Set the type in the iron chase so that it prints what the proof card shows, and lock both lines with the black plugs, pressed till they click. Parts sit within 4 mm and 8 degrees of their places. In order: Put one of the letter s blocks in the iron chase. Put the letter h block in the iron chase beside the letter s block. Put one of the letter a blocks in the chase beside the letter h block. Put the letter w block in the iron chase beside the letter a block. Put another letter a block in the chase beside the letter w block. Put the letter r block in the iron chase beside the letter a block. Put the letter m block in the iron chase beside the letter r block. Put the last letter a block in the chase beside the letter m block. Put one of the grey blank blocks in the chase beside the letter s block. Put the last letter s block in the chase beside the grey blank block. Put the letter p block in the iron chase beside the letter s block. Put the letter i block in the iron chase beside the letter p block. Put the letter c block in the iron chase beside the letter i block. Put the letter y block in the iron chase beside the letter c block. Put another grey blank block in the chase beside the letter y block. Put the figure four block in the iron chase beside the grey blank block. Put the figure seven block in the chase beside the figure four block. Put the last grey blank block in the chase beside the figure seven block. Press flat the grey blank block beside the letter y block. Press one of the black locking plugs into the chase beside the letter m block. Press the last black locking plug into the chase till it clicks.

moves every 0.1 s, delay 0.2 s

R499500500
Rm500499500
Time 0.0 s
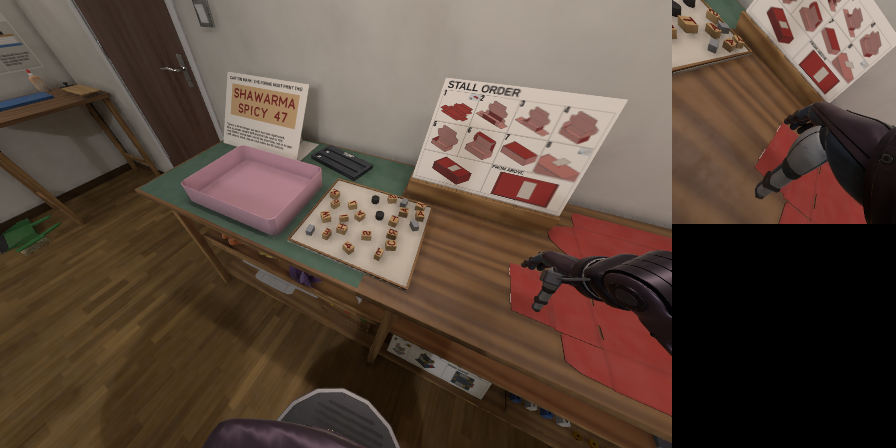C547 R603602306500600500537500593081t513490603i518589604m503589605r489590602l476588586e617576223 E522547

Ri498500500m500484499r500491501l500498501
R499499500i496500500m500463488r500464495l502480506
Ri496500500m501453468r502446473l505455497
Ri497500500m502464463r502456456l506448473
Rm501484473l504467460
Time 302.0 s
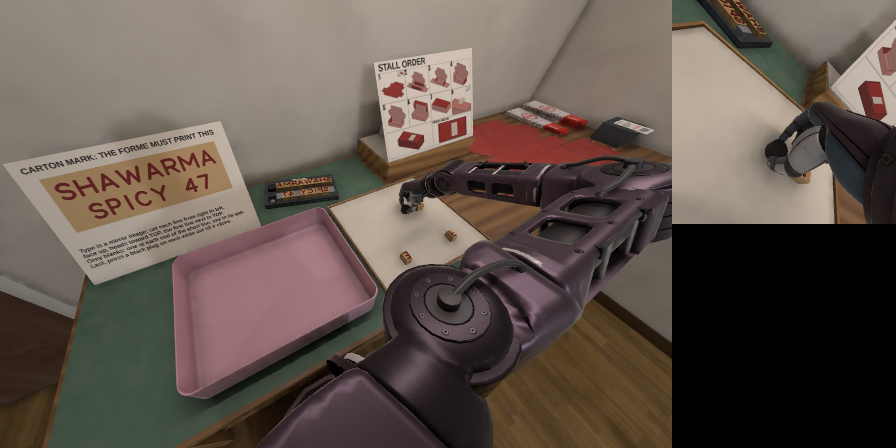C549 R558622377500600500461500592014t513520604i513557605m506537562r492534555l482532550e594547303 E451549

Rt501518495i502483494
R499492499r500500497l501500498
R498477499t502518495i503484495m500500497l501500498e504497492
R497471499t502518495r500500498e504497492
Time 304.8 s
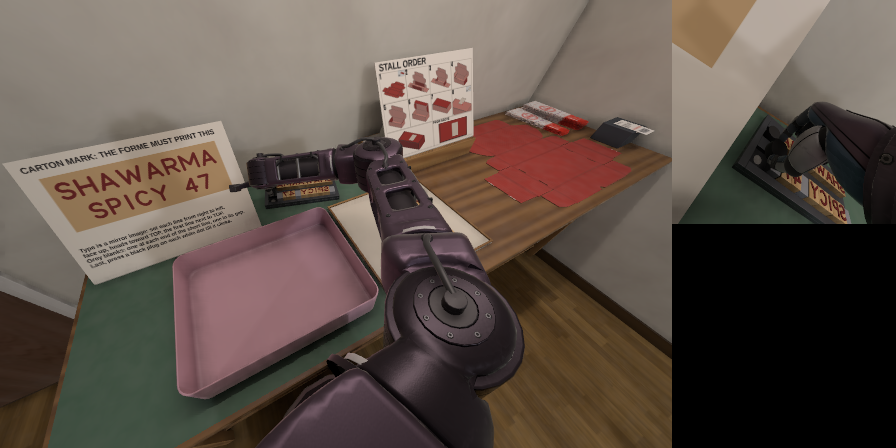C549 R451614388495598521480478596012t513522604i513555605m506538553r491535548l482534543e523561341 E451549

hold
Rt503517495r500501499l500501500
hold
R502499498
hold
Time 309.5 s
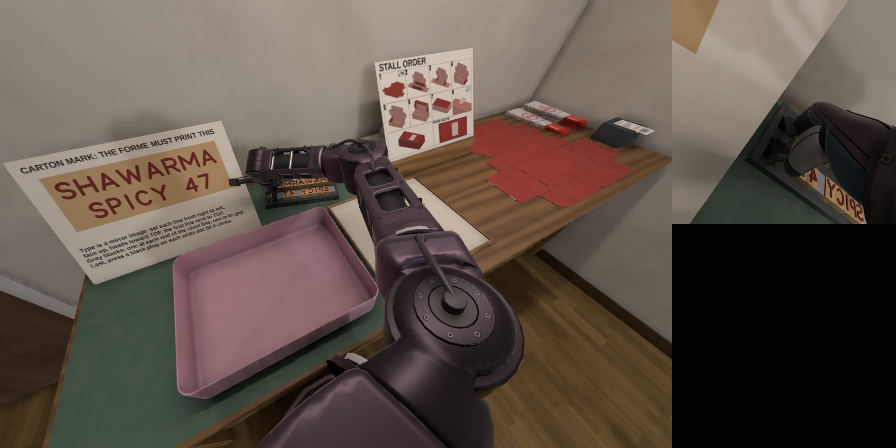C549 R451621389500600500480501598011t513522604i513554605m506538553r491536547l482535543e517561341 E451549

hold
Rt502534484i506468484
hold
Rt503531484i506470483
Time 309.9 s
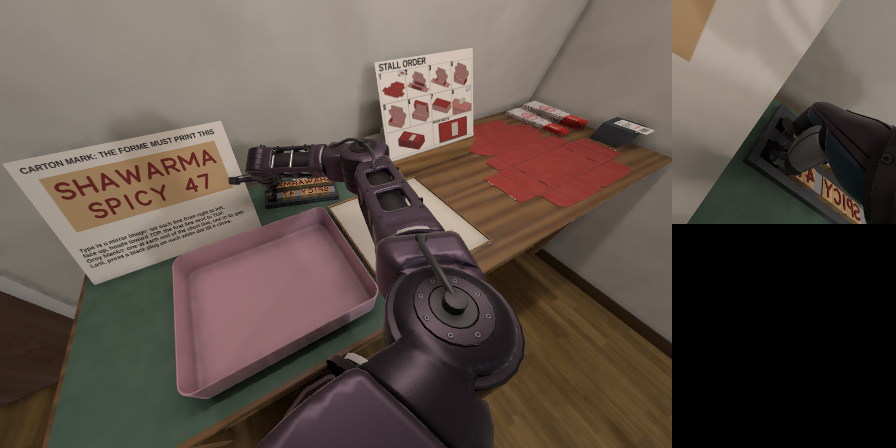C549 R451619389500600500480500598004t514527603i514550604m506538553r491536547l482535543e518561341 E451549

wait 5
R499503498
R499505498
hold
hold
Rt503530485
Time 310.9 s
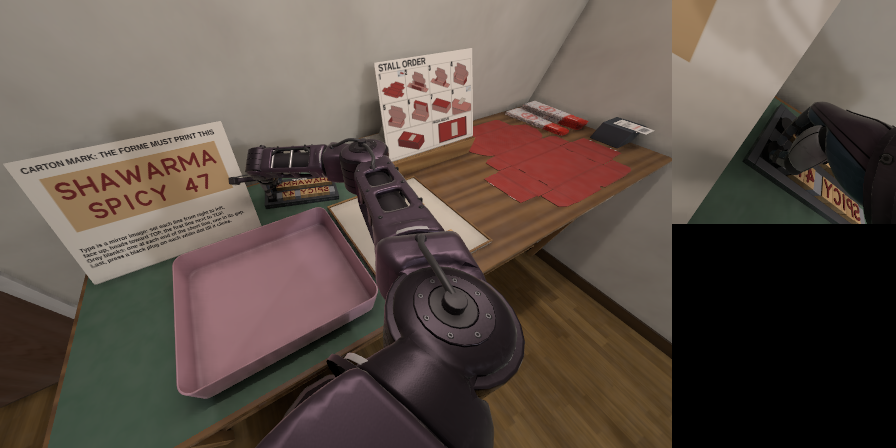C549 R450619389500600500480500598004t514527604i514550604m506538553r491536547l482535543e517561341 E451549

R499504498t502522491i504479490m500500502r500500501l500500501
Rt499502499i500498499m500500504r500499503l501498503
Rt499488501i500512501m500498507r500497506l501498504
Rt499486501i500515501m499499507r500498507l501498506
R500503498t499484501i500517501
R501502498t499482501i499508500m500501503
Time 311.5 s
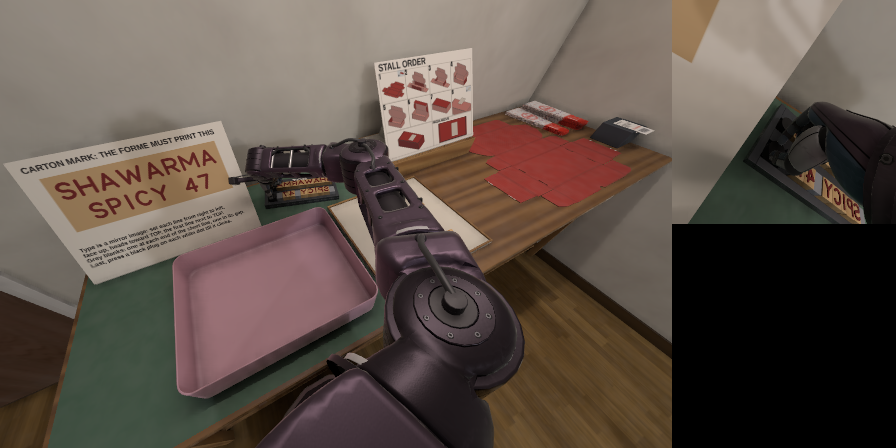C549 R450619389500600500480500598007t513526603i513555605m506536558r492534551l482533546e517561341 E451549

R503501498t499484501i499501500r500500501l500500501
Rt500498500m500500501
Rt500504500i500498500
hold
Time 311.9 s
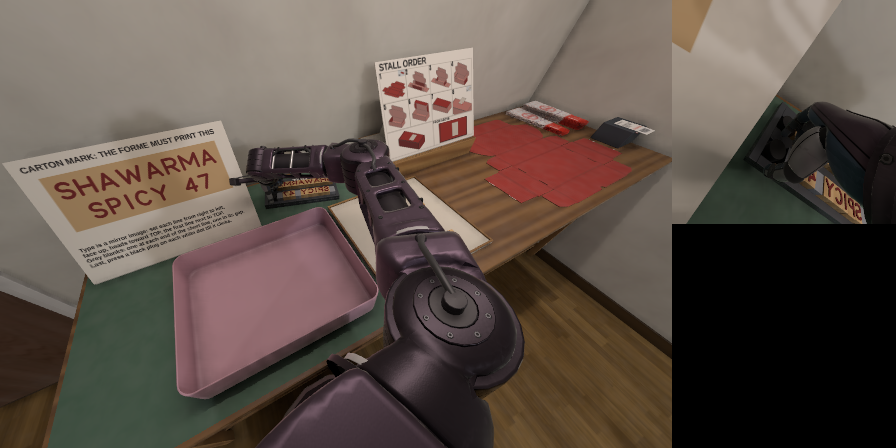C549 R451620389500600500480500598031t512508604i512566605m505537562r492534555l482533550e518561341 E451549

hold
Rt500502500
Rt500505500i500495500
hold
Rt500504500i500495500
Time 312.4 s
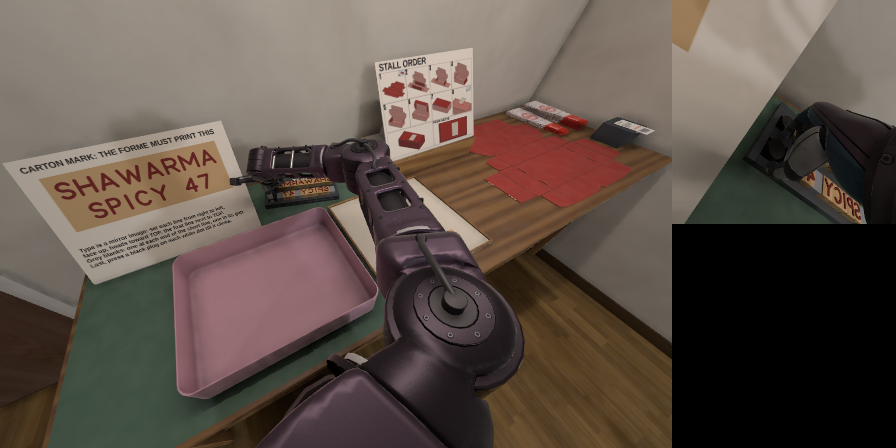C549 R451620389500600500480500598025t512513604i512565605m505537562r492534555l482533550e518561341 E451549

Rt500504500i500495500
Ri500495500
Rt500504500i500495500
Rt500504500i500495500
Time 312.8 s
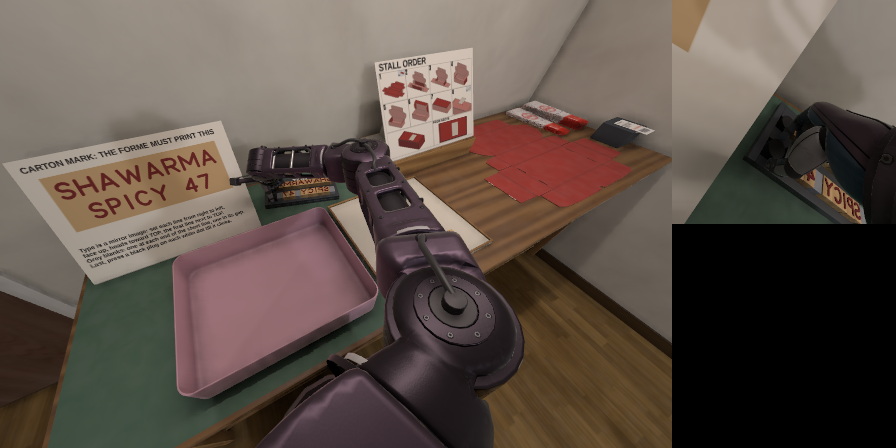C549 R451620389500600500480500598016t513519604i513559605m505536562r492534555l482533550e518561341 E451549

Rt500504500i500499500
R500500499t500506499i501492498
R500501499t502520494i504479492m500500498r500500498l500500498
R500503499t504531486i506468484m500500497
R500505499t504534484i506467482r500500497l501500498
R500507498t503531487i504470485m500500497l501500498
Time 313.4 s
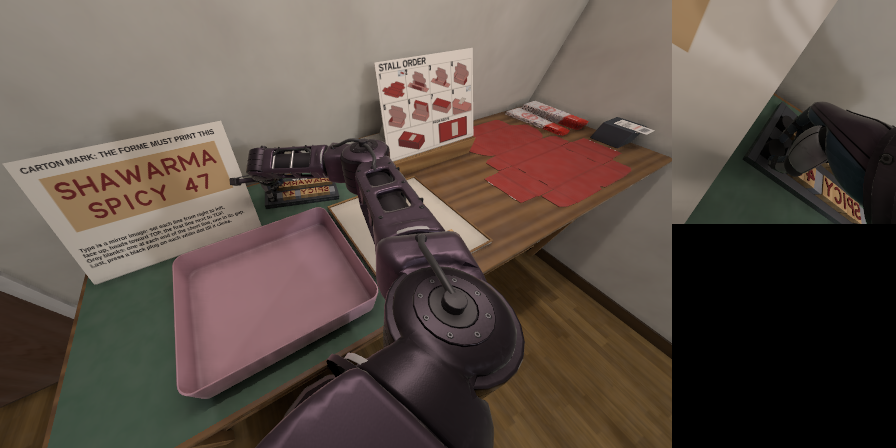C549 R451620389500600500480500598012t513522604i513555605m505536562r492534555l482533550e518561341 E451549

R500510498t503526488m500500497r500500498
R500511498t504526487r500500498l500500498
Rt504527487i505472485m500500497r500500498l500500498
R500512499t504528486i505471484r500500498
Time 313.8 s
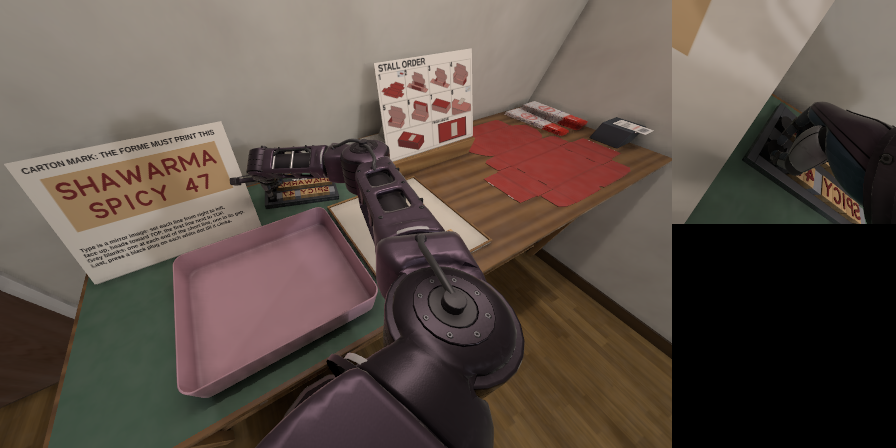C549 R451620390499600500480499598003t513528603i514551604m505537558r492533552l483533547e518561342 E451549

hold
Rm500500498r500501498l500501498
R500511498
R500506498
R500500498m500501499r500501499l500501499
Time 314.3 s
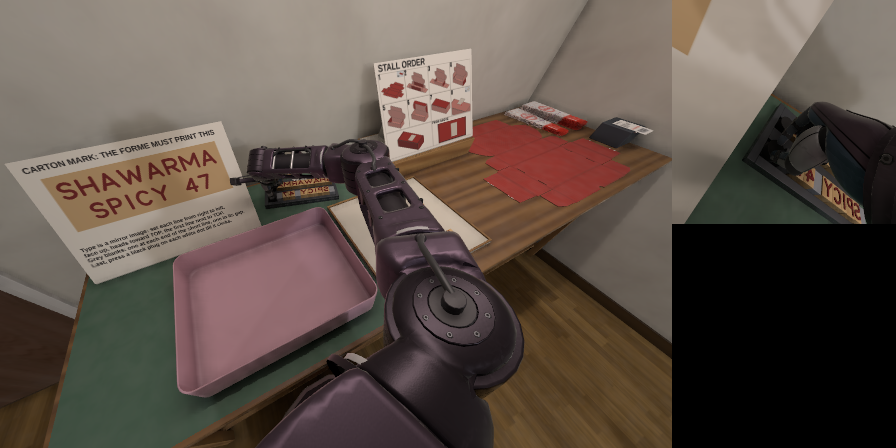C549 R451620390499600501480499598003t513528603i514550604m505537554r492534549l482534544e517561342 E451549

R500498498
R500497498
hold
Ri505471483r500501499
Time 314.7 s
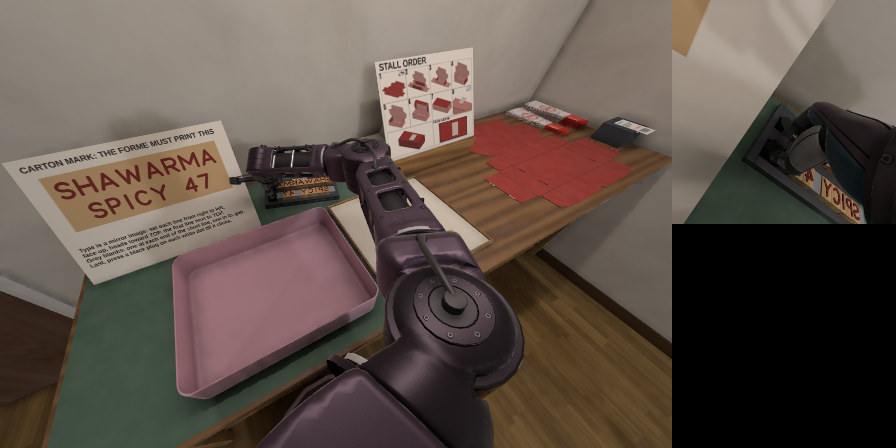C549 R451619389500600500480500598004t513527603i514550604m505538553r492535547l482535543e518561341 E451549

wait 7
Rt504526487i505473485
Rt502514495i502487494m500500502r500499502l501499502
Rt500494501i499505500m500499506r500498505l501499505
Rt500487501i499514501m500499508l500499504
Rt499484501i498515501
Rt500489501i499511501m500500504r500500502l500500501
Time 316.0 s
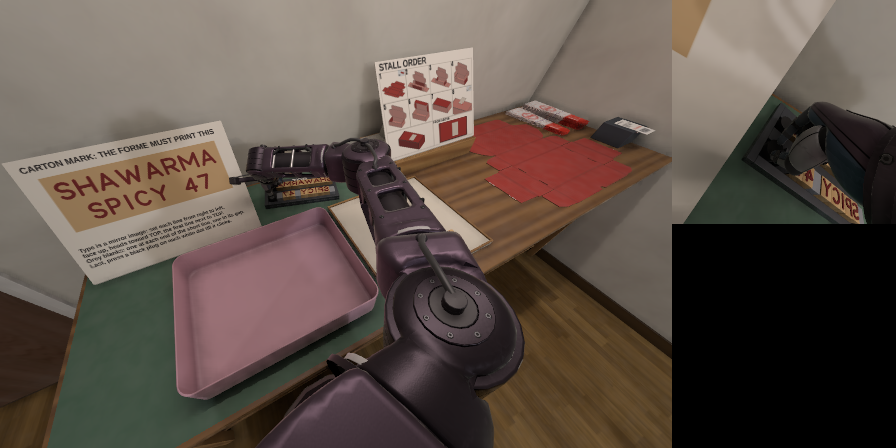C549 R451619389500600500480500598004t513527603i514551604m505537555r492535549l482534545e518561341 E451549

R500499499t500496500i500503500l500500501
Rr500500502l500500501
R500500498t500501500l500500501
R501503499r500500502l500500501
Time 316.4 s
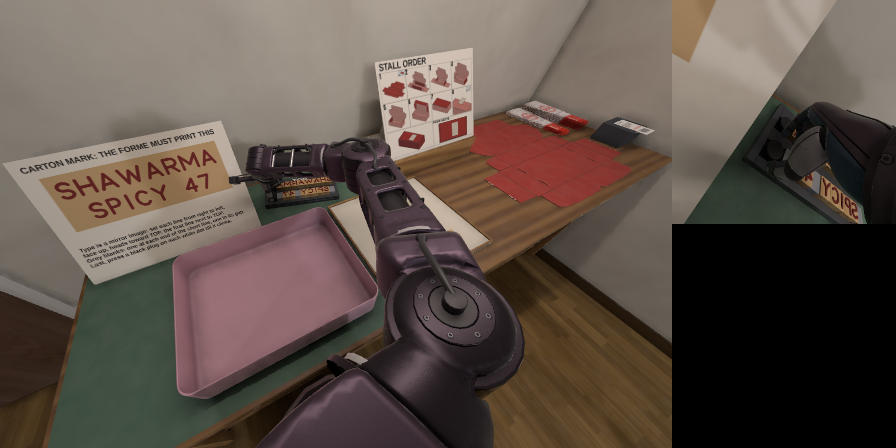C549 R451619389500600500480500598025t513513604i513565605m505536562r492534553l482533548e518561341 E451549

R501506499l500500501
R501506499l500499502
R500505498
hold
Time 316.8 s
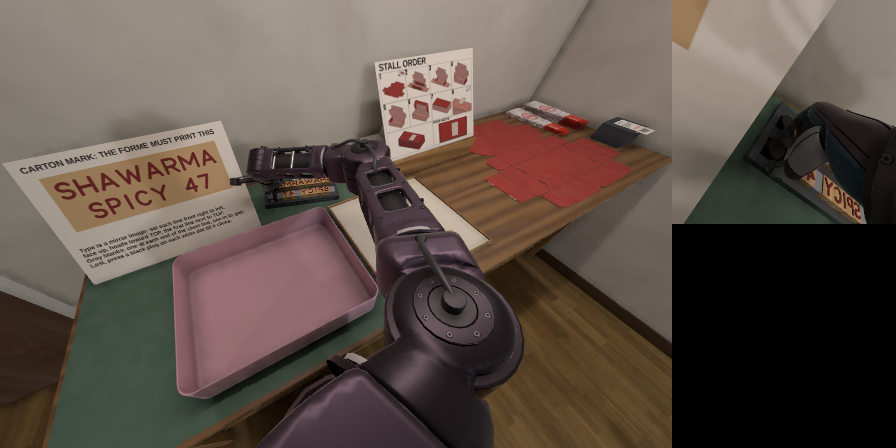C549 R451621389500600500480500598024t513514604i513565605m505536562r492534555l482533549e518561341 E451549

R500500499
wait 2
Rt500505500i500495500
hold
Rt500505500i500495500
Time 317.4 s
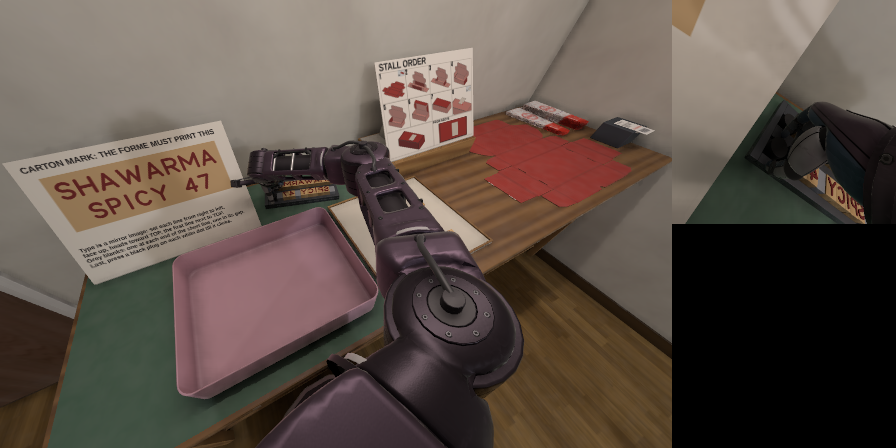C549 R451622389500600500480500598024t513514604i513565605m505536562r492534555l482532550e518562341 E451549

Rt500504500i500495500
Rt500504500i500495500
Rt500504500i500495500
Rt500499500i500495500
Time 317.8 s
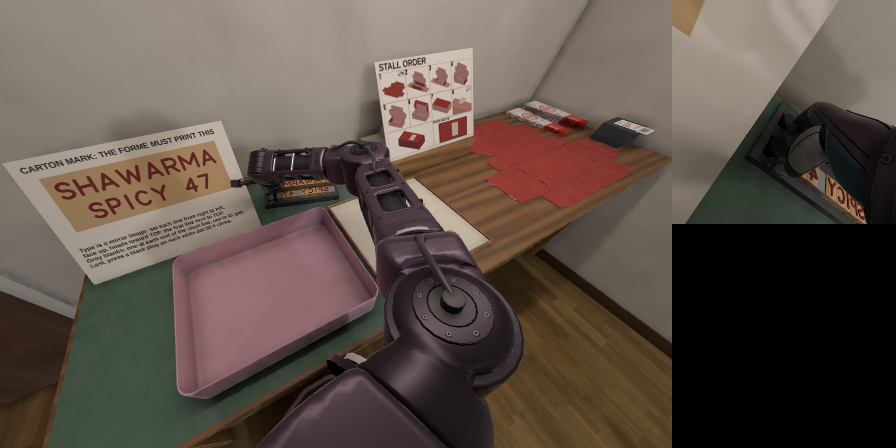C549 R451622389500600500480500598016t513519605i513560605m505536562r492534555l482532550e518562341 E451549

Rt500505499i500494499
Rt501516495i502484494m500500498r500500498l501501498
Rt502527490i504475489m500500497
Rt503529488i505473487r500500497
Rm500500497l500500498
Ri501473488m500500497r500500498
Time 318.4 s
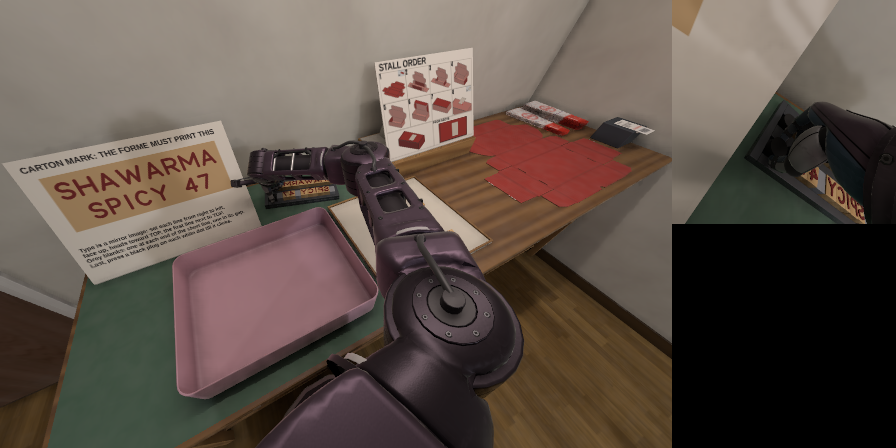C549 R452622389500600500480500598011t513522604i514555605m505537560r492534554l482533549e518562341 E451549

Rt503525490i502475489r500500498l500500498
Rt503517495i502483495m500500497r500500498l501500498
Rt503512497i501488497r500500498
Rm500500498r500500498l500500498
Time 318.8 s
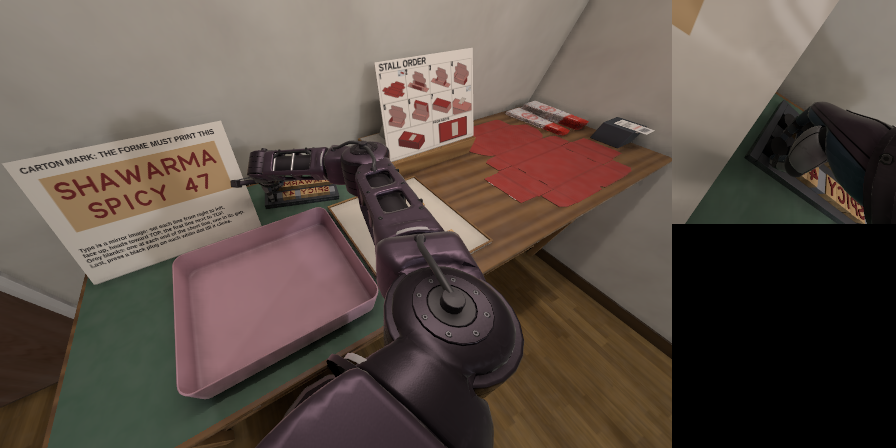C549 R451622389500600500480500598011t512523604i513555605m505537557r492534551l482533547e518562341 E451549

Ri501487496m500500498r499501498
Rt502513497m500501498l500500498
Rt503516496i503485495l500501499
R500498498i503484495r500501499l500501499
R500497498t503517495
Ri502483495r500501499l500501499
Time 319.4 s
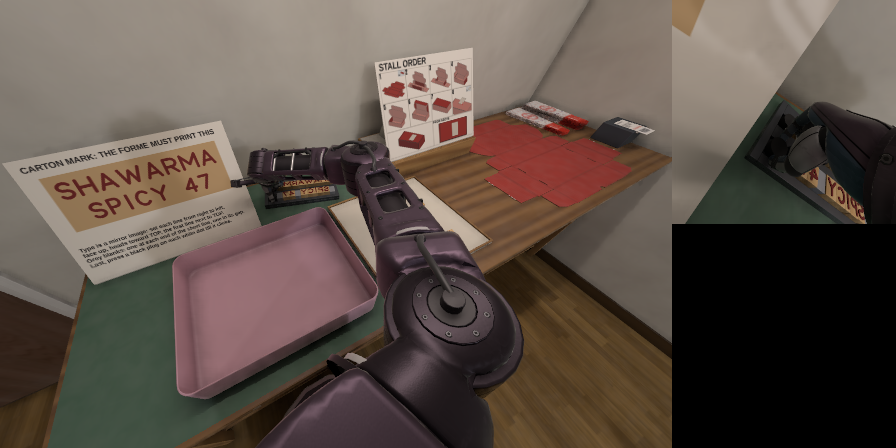C549 R451622389500600500480500598012t513522604i513556605m505538553r491535548l482534543e518562341 E451549

Rt503520494i502480493r500501499
Rt503523492i503477491
Rt503525490i504475489
Rt504528489i505472488
Ri504472487
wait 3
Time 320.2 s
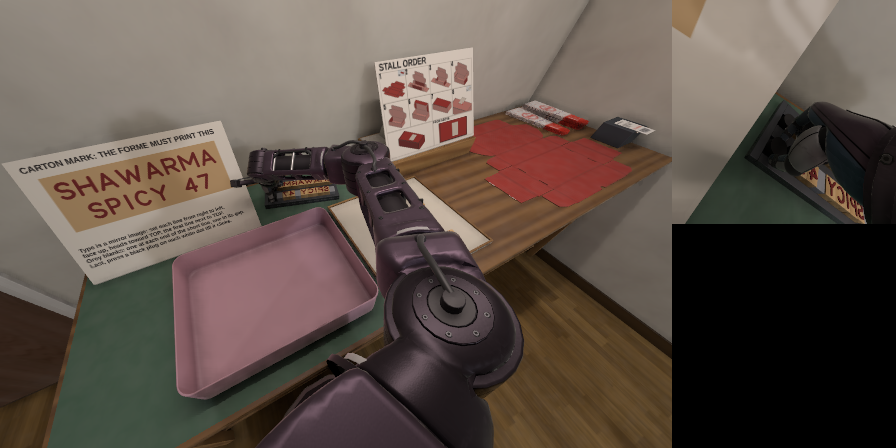C549 R451621388500600500480500598012t513522604i513556605m505538553r492536547l482535543e518562341 E451549

hold
Rt503518494i503483494
Rt500503499i500497499
Rt500498500i500502500
Rt500496500i500503500
Rt500492500i500507500m500500501r500499501l500500501
Rt500490500i500511500m500499505
R500499499t500493500i499507500m500500505r500499505l500498504
Rt500497500i500503500m500500505r500499504l500499503
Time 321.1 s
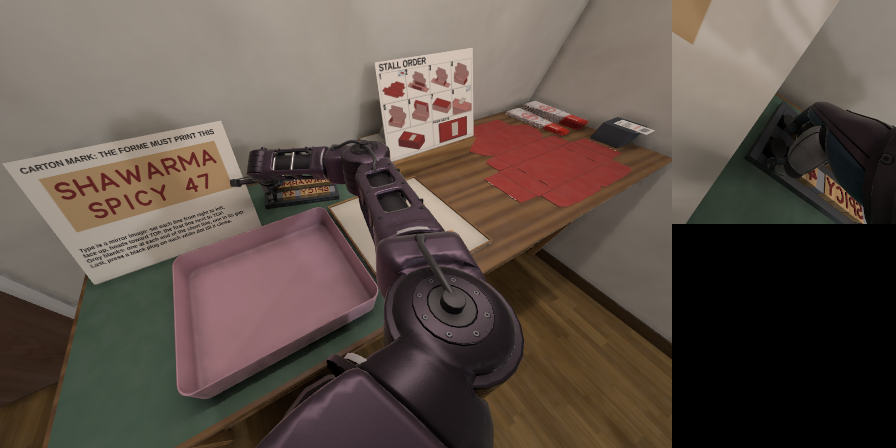C549 R451621389500600500480500598020t513517604i513562605m505538553r492535547l482535543e518562341 E451549

Rm500500505l501498505
Ri500499500r500498503
R501494499r500499503l501499503e501494501
R501480499m500500501
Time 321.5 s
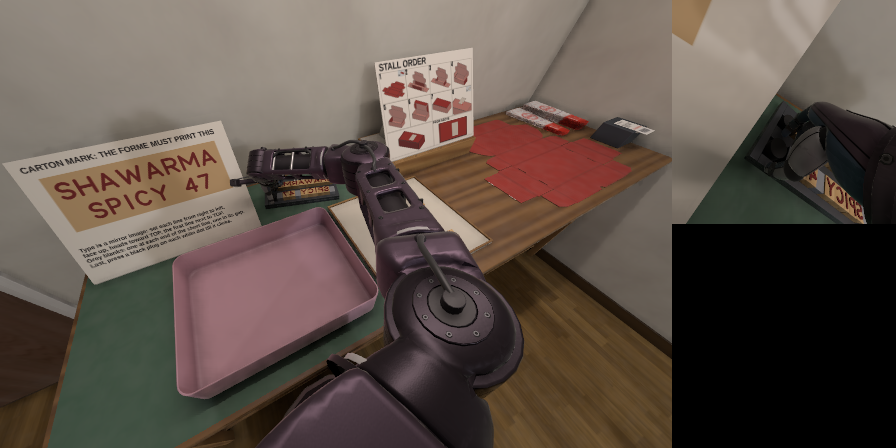C549 R451621389500600500480500598027t512512604i513567605m505537560r492534551l482533547e518562341 E451549

R502465500
R503453500r500500501
R509449504
R518451512r500501501
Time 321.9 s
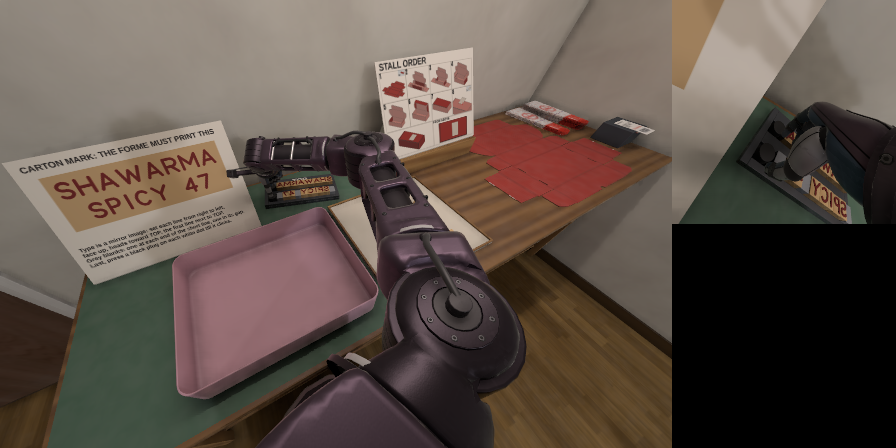C549 R452612389500600500480500598027t512512604i513566605m505537562r492533554l482532550e519558342 E451549

R529461521
R541473531e525488499
R549483539e525492499
R550492541e521497498
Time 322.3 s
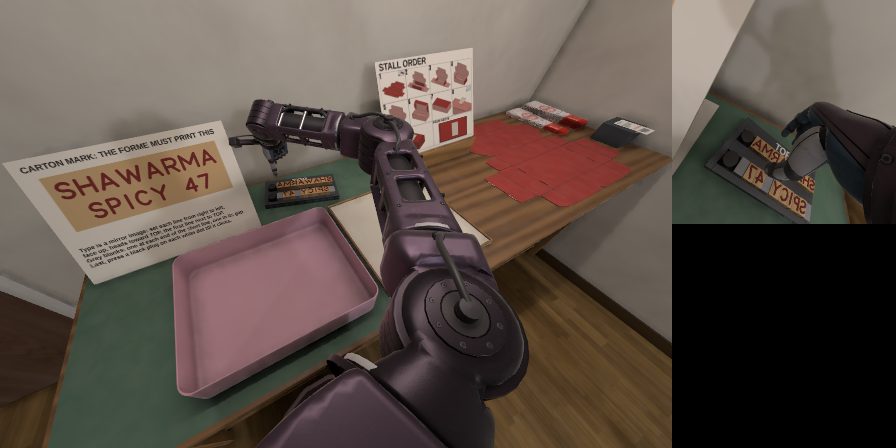C549 R460594395500600500480500598027t512512604i513566605m505537562r492534555l482532550e525551342 E451549

R546497538
R538499532
R528499524
R518499515
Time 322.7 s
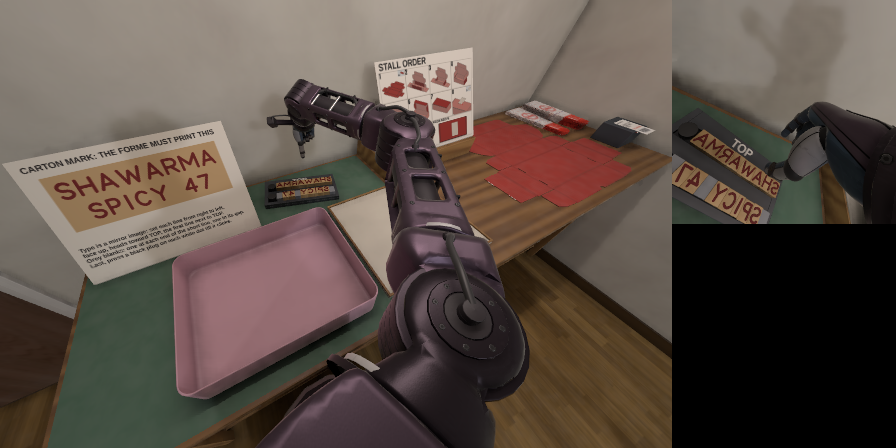C549 R479592411500600499480501598027t512512604i513566605m505537562r492534555l482532550e533549342 E451549

R510499508
hold
hold
hold
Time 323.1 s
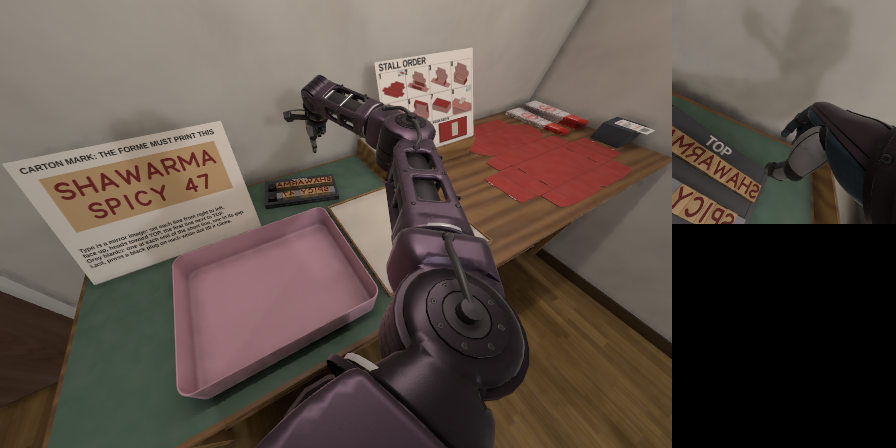C549 R485592417500600499480501598027t512512604i513566605m505537562r492534555l482532550e533550342 E451549

hold
hold
hold
hold
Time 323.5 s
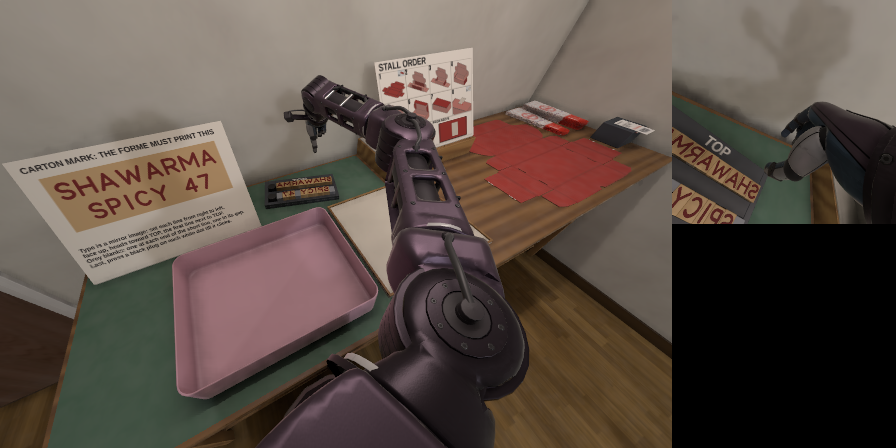C549 R485592417500600500480500598027t512512604i513566605m505537562r492534555l482532550e533550342 E451549

hold
hold
hold
hold
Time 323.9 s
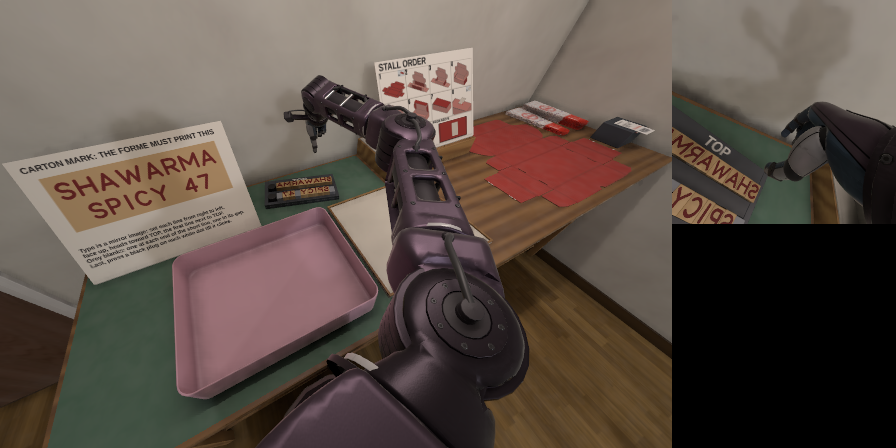C549 R485592417500600500480500598027t512512604i513566605m505537562r492534555l482532550e533550342 E451549

done
